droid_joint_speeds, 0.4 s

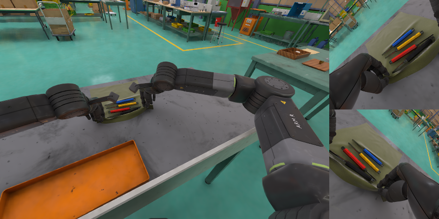R joints 100 45 -89 103 -118 66 -125, 584 -151 35, 2 4 -100, 99 17 3, 0, tips 16 39 124, 25 48 125, 3 46 125, -12 47 122, -28 49 110. L joints 103 28 -95 102 -125 72 -103, 571 46 23, 4 -4 -100, -100 7 -5, 0, tips 15 -43 122, 22 -56 125, 4 -53 124, -13 -52 122, -27 -53 109. Torso joints 189. Base. Camera 152 -35 427, 65 -32 -69, -39 -92 6

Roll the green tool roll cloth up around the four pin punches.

[0.00, 0.00, 0.00, 0.00, 0.00, 0.00, 0.00, 0.99, 0.000, 0.000, 0.000, 0.000, 0.000, 0.000, 0.000, 0.000, 0.000, 0.000, 0.000, 0.000, 0.000, 0.000, 0.000, 0.03, -0.01, 0.02, -0.02, 0.04, 0.02, -0.02, 1.00, 0.002, -0.003, 0.000, 0.000, 0.003, -0.001, 0.002, 0.004, 0.001, 0.000, 0.003, 0.000, -0.001, 0.004, 0.000, 0.000, 0.000, 0.000, 0.000]
